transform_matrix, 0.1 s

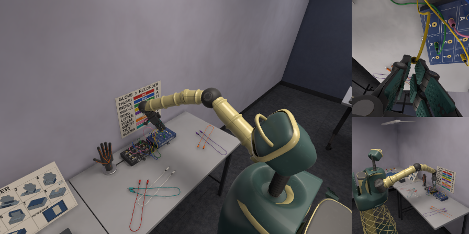R 909 -214 205, -25 -43 -87, 87 -48 -1, 11. Base. Camera -9 565 1152, 58 -58 -58, -70 -72 3
matrix: 0.416 0.875 -0.249 0.909 0.759 -0.485 -0.435 -0.214 -0.501 -0.008 -0.866 0.205; gripper: 0.011
base: 0.000 0.000 0.000

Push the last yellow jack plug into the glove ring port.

matrix: 0.490 0.849 -0.199 0.921 0.791 -0.529 -0.307 -0.168 -0.366 -0.007 -0.931 0.202; gripper: 0.000
